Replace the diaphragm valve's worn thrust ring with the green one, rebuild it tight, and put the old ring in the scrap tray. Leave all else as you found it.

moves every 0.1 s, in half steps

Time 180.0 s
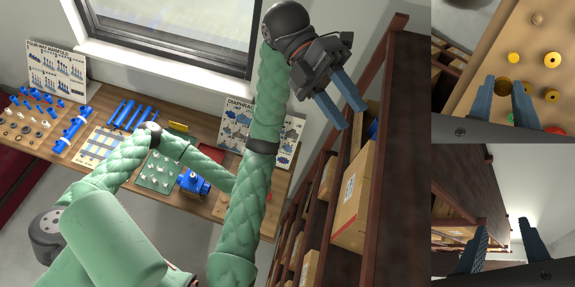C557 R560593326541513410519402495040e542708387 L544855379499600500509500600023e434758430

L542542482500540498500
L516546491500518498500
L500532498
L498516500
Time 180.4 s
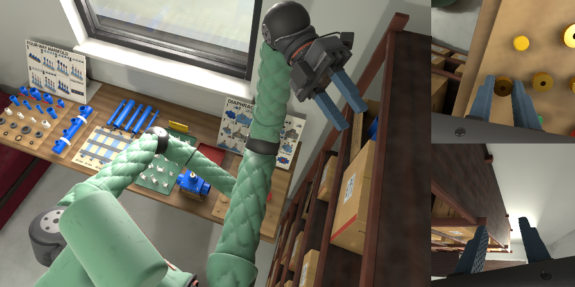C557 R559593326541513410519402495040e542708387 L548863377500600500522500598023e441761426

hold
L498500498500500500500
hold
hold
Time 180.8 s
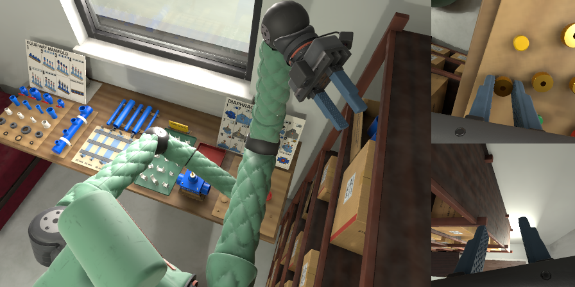C557 R559593326541513410519402495040e542708387 L548863377500600500522500597023e441762425

L498500498500500500514
L498500498500500500508
hold
hold
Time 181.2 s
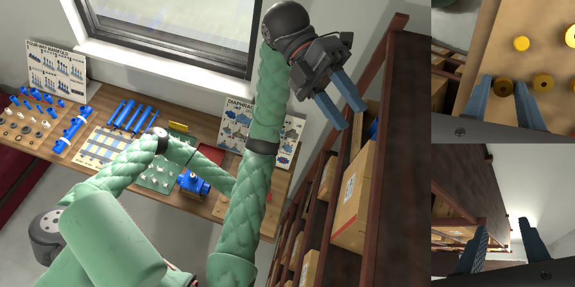C557 R559593326541513410519402495040e542708387 L548864377500600500522500597031e441762425

L498494500
L498472500e501484506
L494452501500500500537
L479444512
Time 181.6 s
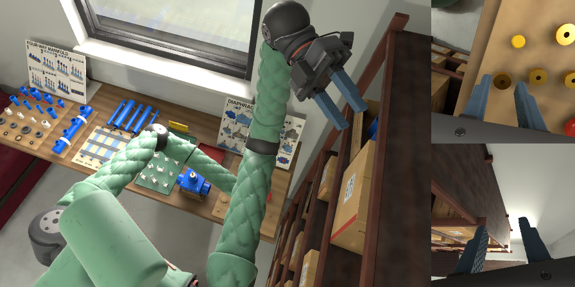C557 R559593326541513410519402495040e542708387 L547857378500600500522500597032e441758427

L459448525500502500500
L433444540500504500500
L415438551500504500500
L405434557500504500500
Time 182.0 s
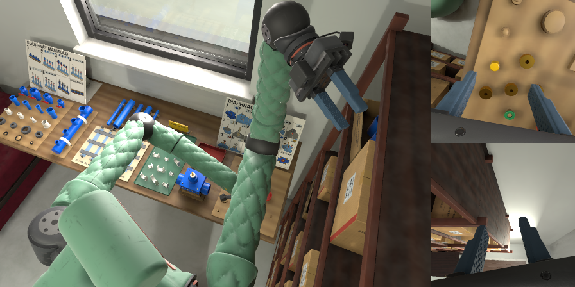C557 R559593326541513410519402495040e542708387 L535847386500600501524499597068e427750435

L401432560500506500500e395444537
L403432559500506502500e394438532
L405432559500506502500
L403430559500506502500
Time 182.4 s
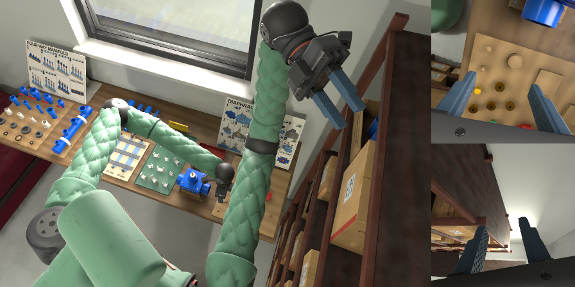C557 R559592326541513410519402495040e542708387 L512831400500600501529499596068e404737442

L401430560500506502500
L403432559500504502500
L401436560500504502500e387450496
L408456556500506500500e396460490
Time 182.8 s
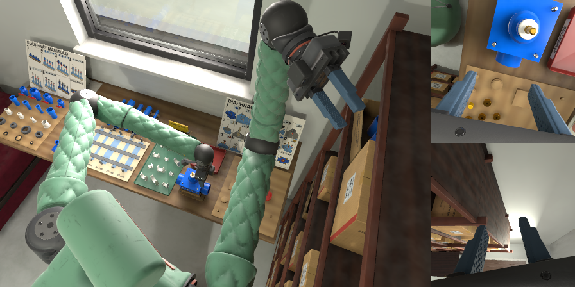C557 R558592326541513410519402495040e542708387 L493819412500600500532500595068e377725443

L416476553e407472486
L433500540500504502500
L461520525
L484542511
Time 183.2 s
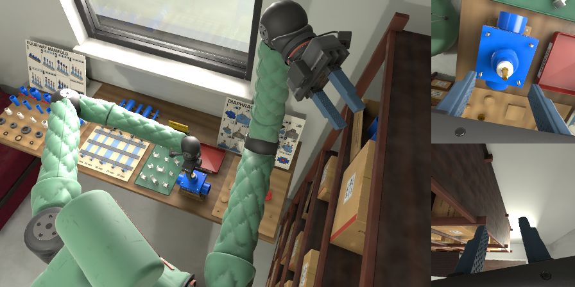C557 R558592326541513410519402495040e543708387 L478819422500600500535500594068e362722440

L495556503
L500564498
L501564496
L499562496e518532499
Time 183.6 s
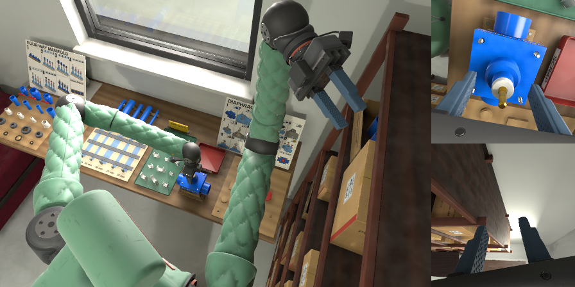C557 R559592327541513410519402495040e542708387 L478833422500600500535500594068e363729439

L499558496
L500536498
L501518496
hold
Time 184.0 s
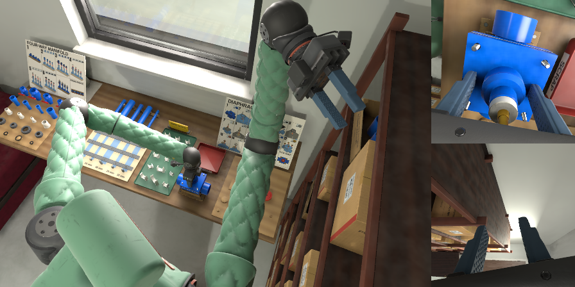C557 R559592326541513410519402495040e542708387 L478841422500600500535500594068e365733439

hold
hold
L501500496500500500472
hold
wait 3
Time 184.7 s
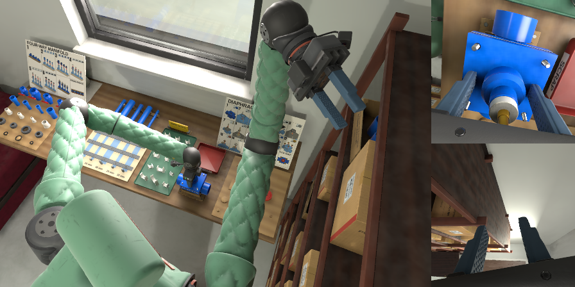C557 R559592326541513410519402495040e542708387 L478841422500600500535500594065e365733439

hold
hold
L500500498
L500496498
L500478498
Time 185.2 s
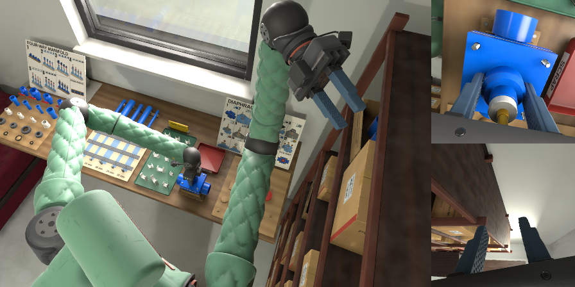C557 R559592326541513410519402495040e542708387 L478840422500600500535500594049e365733439

L500454498
L501436496
L501430496
L503430496e499468504
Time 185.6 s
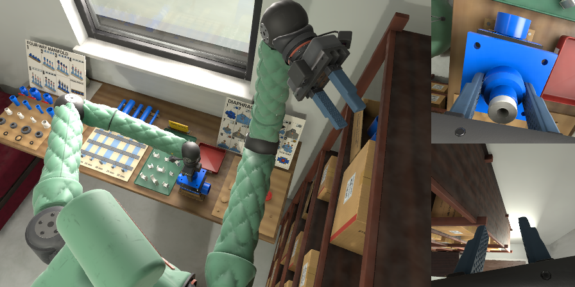C557 R559592326541513410519402495040e542708387 L478828422500600500535500594049e362728439

L501432496e499466504
L501436496e495468503
L504436499
L520452500
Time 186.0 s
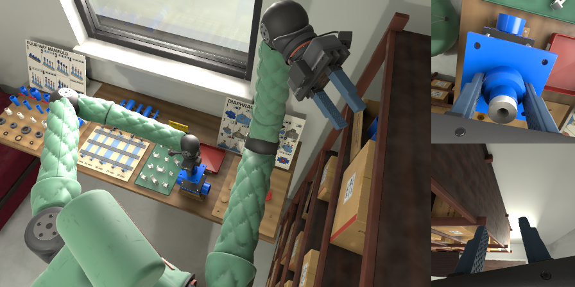C557 R559592326541513410519402495040e542708387 L479815422500600500535500594049e361720440

L541470500
L573490500
L598508501
L606538502e615532514
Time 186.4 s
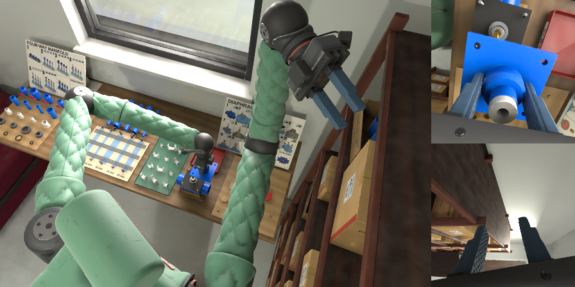C557 R559592326541513410519402495040e543708387 L495815423499600500535501594049e374721443

L602564501e613544507
L595582502e606556500
L591590501
L589594501
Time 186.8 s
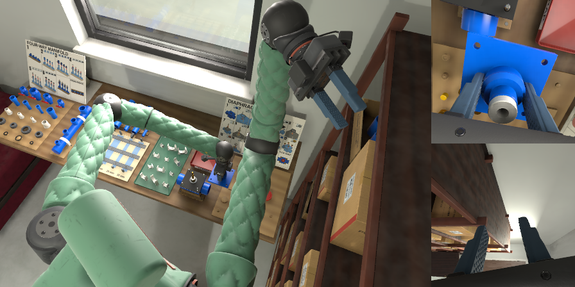C557 R559592327541513410519402495040e542708387 L516834424499600499535501594049e397731443

L589594501
L581586501
L569580501
L540570502
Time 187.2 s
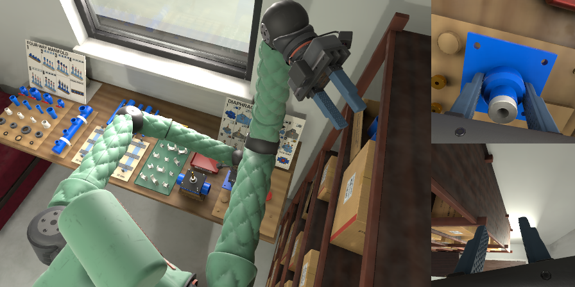C557 R559592326541513410519402495040e542708387 L532852424499600499535501594049e416744439

L516562499
L502538498
L498516500
hold
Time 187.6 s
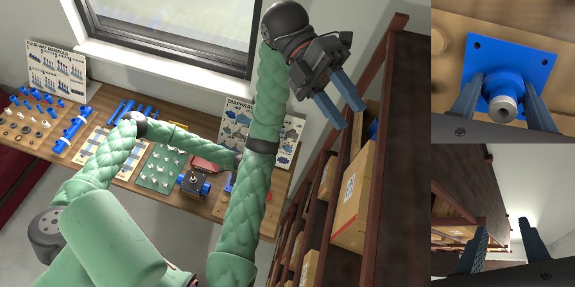C557 R559592326541513410519402495040e542708387 L533860424500600500535500594049e419750436

L498498498
hold
hold
L500498498500500500514
L500498498500500500513
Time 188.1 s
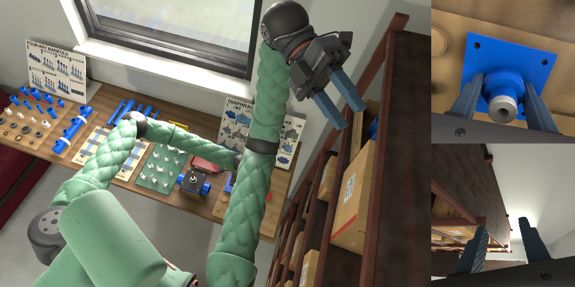C557 R559592326541513410519402495040e542708387 L533860424500600500535500594049e419750436

hold
hold
L498494498
L498470498e506488503
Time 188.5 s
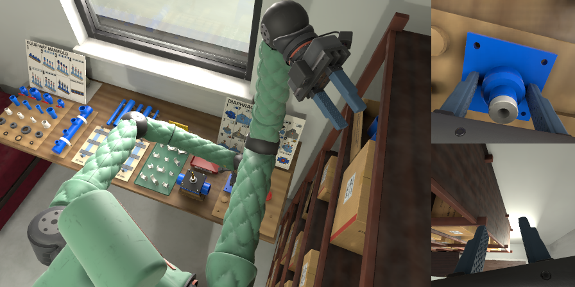C557 R559592326541513410519402495040e542708387 L533860424500600500535500594062e419750436

L500444498e502472509
L500426498
L494420497500502500470
L478428496500506500500
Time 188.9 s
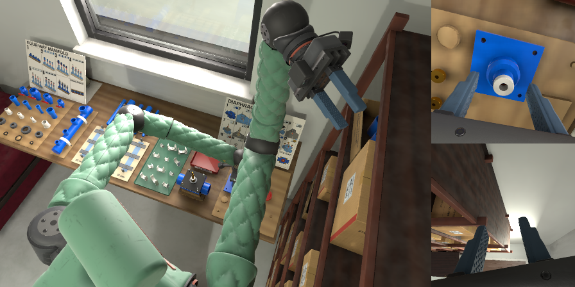C557 R559592326541513410519402495040e542708387 L532846424500600500535500593062e417742439

L458438496500514500500
L427438496500524500500
L402432493500532502500
L387424493500536502500
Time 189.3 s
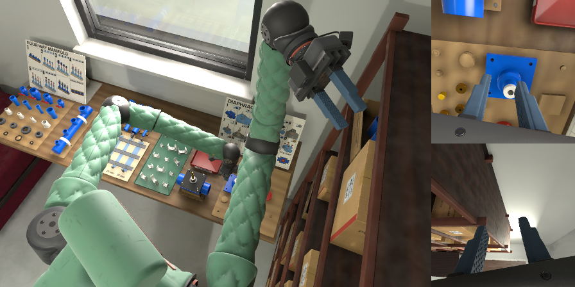C557 R559593326541513410519402495040e542708387 L521835424501600500547499588032e402732443

L381422491500538502500e391444507
L381428491500538500500e388442501
L383438492500536502500
L394460492500532502500
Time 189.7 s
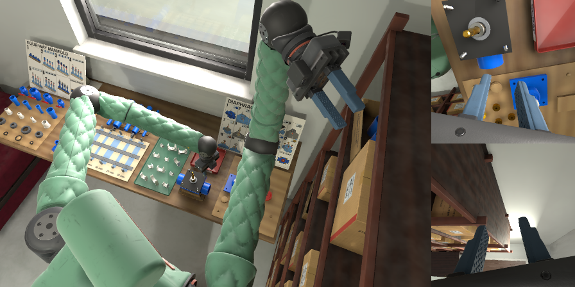C557 R558592326541513410519402495040e542708387 L496819423501600501569499572032e377719443

L406486492498528502500
L434516493498518502500
L466538496500510502500
L488554498e508528500
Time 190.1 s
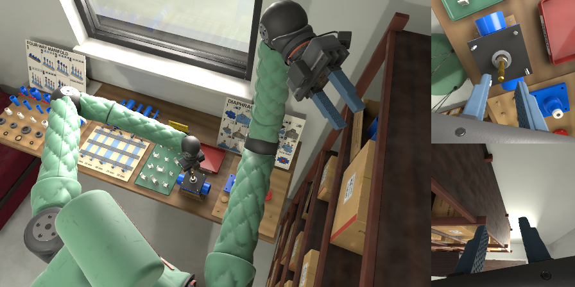C557 R558592326541513410519402495040e543708387 L479820422501600500581499559032e363719440

L498562498e518532501
L503564496e520534502
L501556496
L498536498
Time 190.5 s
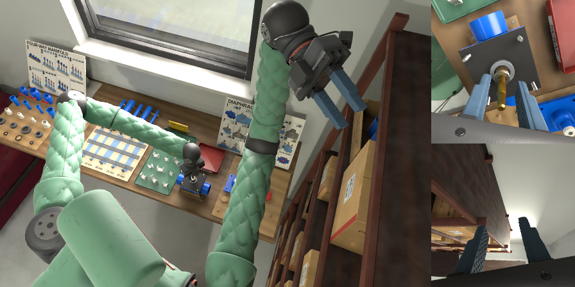C557 R559593327541513410519402495040e542708387 L478834422500600500581500558032e366725441

L498516498
hold
hold
hold
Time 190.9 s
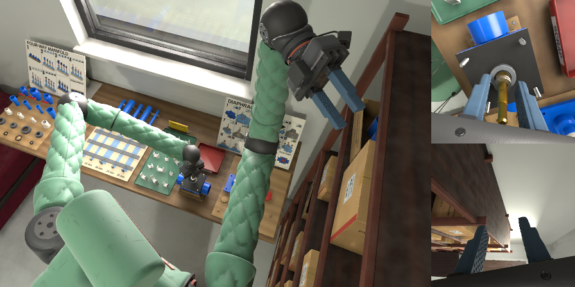C557 R558592326541513410519402495040e542708387 L478836422500600500581500558032e366727440

L503496496500500500482
hold
hold
hold
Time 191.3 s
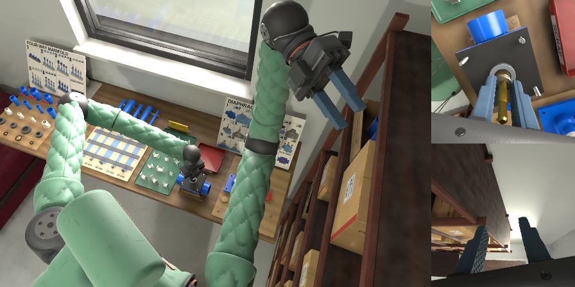C557 R559592326541513410519402495040e542708387 L478836422500600500581500558019e366727440

L500494498
L500474498
L500450498
L501436496
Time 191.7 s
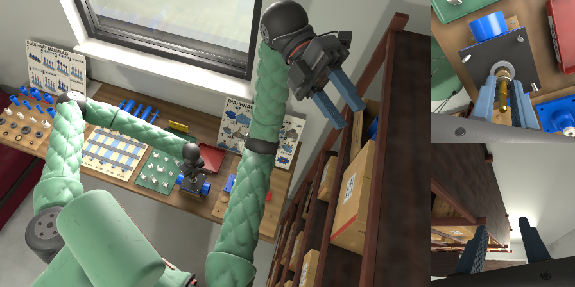C557 R559592327541513410519402495040e542708387 L478833422500600500581500558019e365724440

L501434496
L503432496
L511438496e509472504
L532460494e537484509
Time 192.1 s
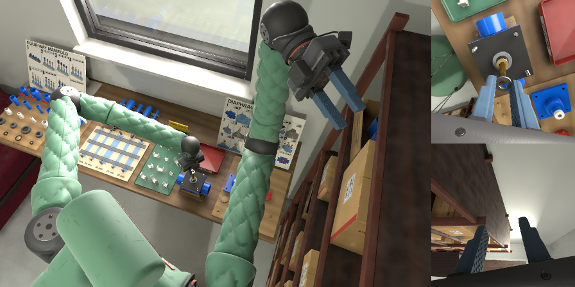C557 R559592326541513410519402495040e542708387 L479818422500600500581500558019e363718441

L558484493e562500514
L585514490e595522516
L606536490e615536514
L614554489e622546509
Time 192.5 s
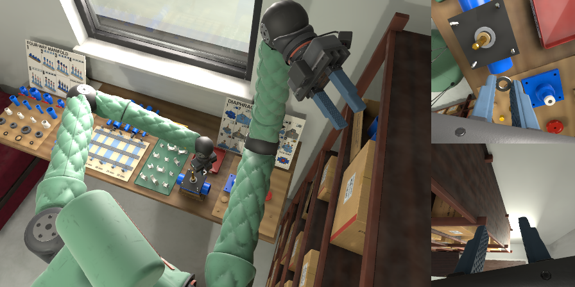C557 R559592326541513410519402495040e543708387 L495820420499600500581501558019e380720444

L616564490
L612568487
L614568487
L612568487
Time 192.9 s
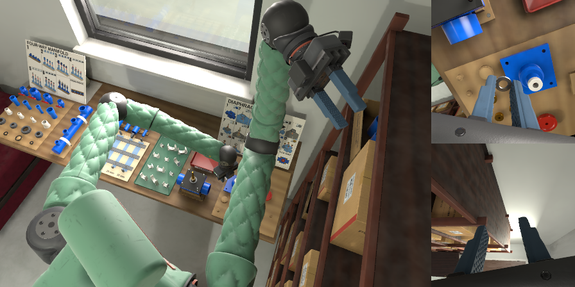C557 R559592327541513410519402495040e542708387 L517833419499600499581501558019e406731443

L614572487
L616570490e625560463
L612568489
L598562490
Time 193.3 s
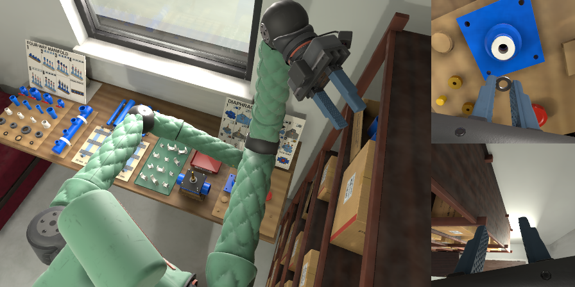C557 R559592326541513410519402495040e542708387 L544850416499600499581501558019e431742436

L575556492
L545556497
L518554499
L500536500
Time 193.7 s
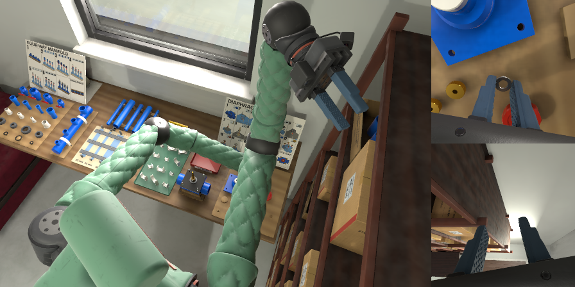C557 R560593326541513410519402495040e542708387 L556862415499600500581501558019e443751429

L496514499
hold
L498500500
hold
hold
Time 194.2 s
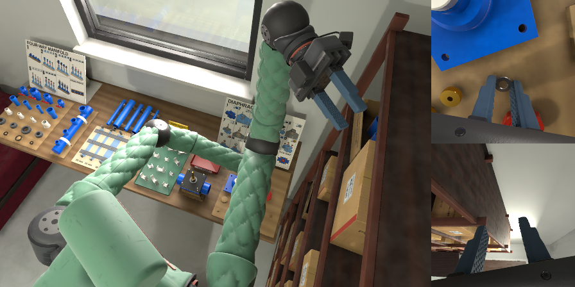C557 R559593326541513410519402495040e542708387 L556865415500600500581500558019e443753428

hold
hold
L496496499
hold
L496496499
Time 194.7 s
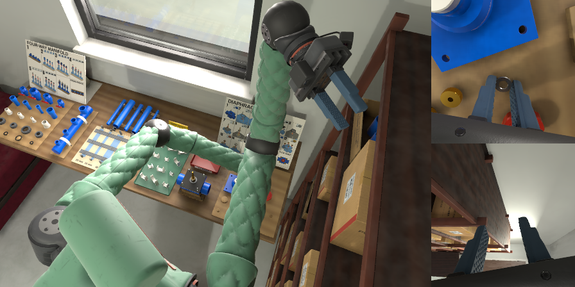C557 R559593326541513410519402495040e542708387 L555864416500600500581500558019e443753429

hold
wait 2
L498498498500500500514
L498498498500500500508
hold
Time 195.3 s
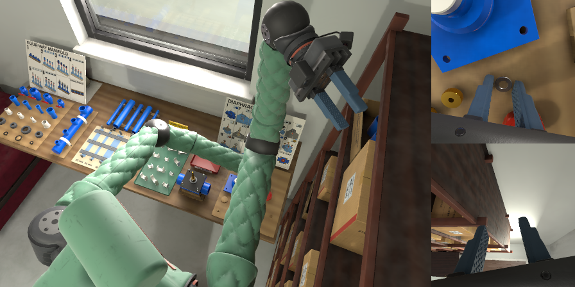C557 R559593326541513410519402495040e542708387 L555865416500600500581500558034e442753429

hold
hold
hold
L496484499
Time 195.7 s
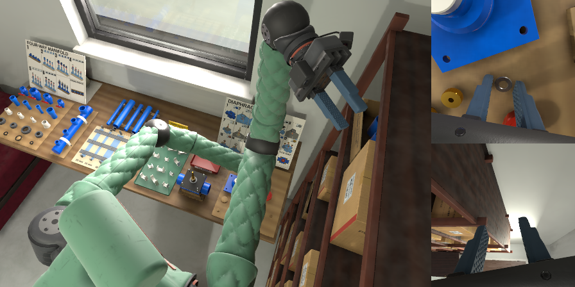C557 R559593326541513410519402495040e542708387 L555865416500600500581500558027e442753429

L492464498
L477448502500504500504
L451442503500508500500
L424438506500510500500
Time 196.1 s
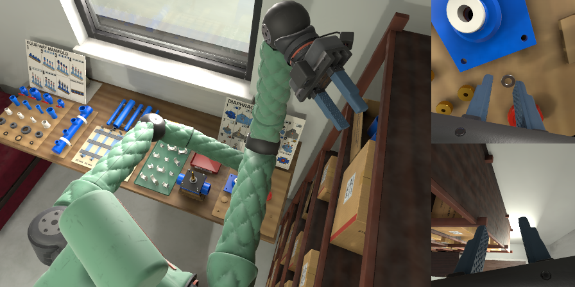C557 R559593326541513410519402495040e542708387 L550856416500600500583500556031e436747433

L401430505500514500500
L391424507500516500500
L387424507500516502500e398444531
L387424507500516502500e399442525
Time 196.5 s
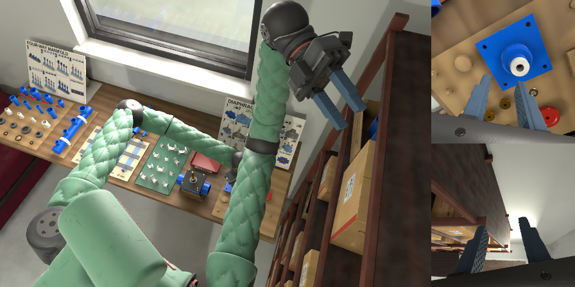C557 R559592326541513410519402495040e542708387 L528841418500600501588499547031e415734441

L391422505500516502500e397446519
L389420507500518502500e389444513
L389422507498518502500e387446507
L387430507498516502500
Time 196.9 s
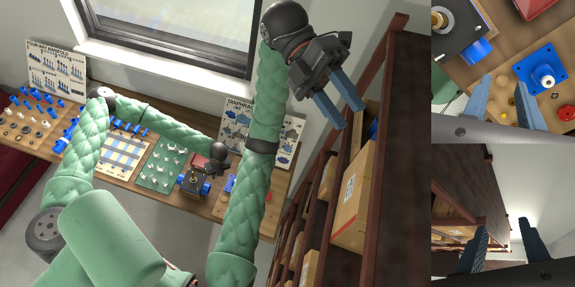C557 R559592326541513410519402495040e542708387 L505825420501600501594499535031e390721444

L385440506500516502500
L395460504500514502500
L414484504500512502500
L436510502500508502500e449502488
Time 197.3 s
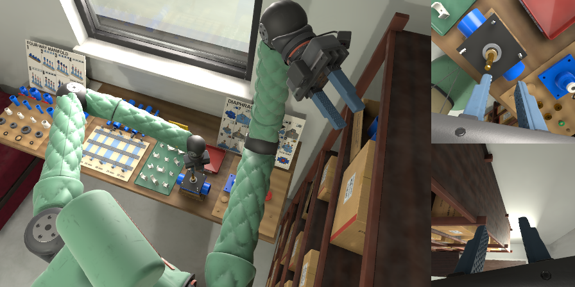C557 R558592326541513410519402495040e542708387 L483816421501600500597499526031e367715442

L465536499e483516495
L488552498e506530499
L498562498e514540501
L500558500e516534501
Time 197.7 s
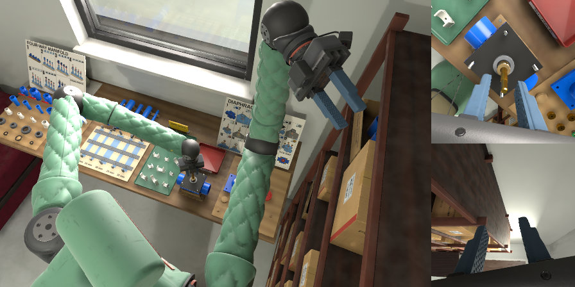C557 R559593326541513410519402495040e543708387 L478825422500600500597500524031e365719441

L498560498
L499546496
L501524496
L503506496
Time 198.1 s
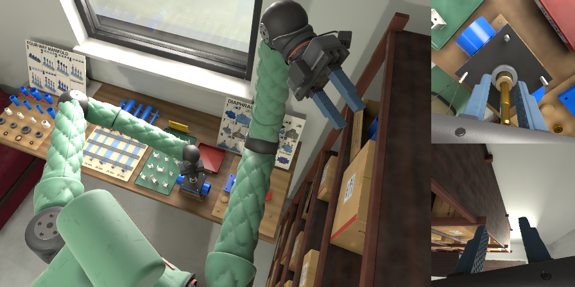C557 R558592326541513410519402495040e542708387 L478837422500600500597500524031e367725441

hold
hold
L500496498
hold
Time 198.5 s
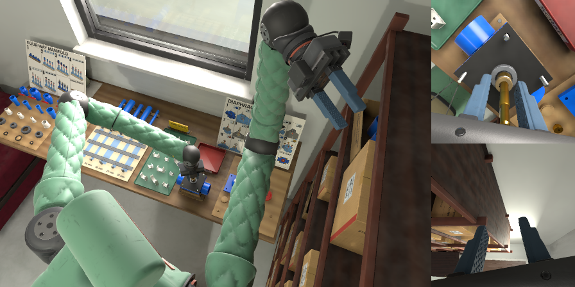C557 R559592326541513410519402495040e542708387 L478837422500600500597500524031e367725441

hold
hold
L503496496
hold
hold
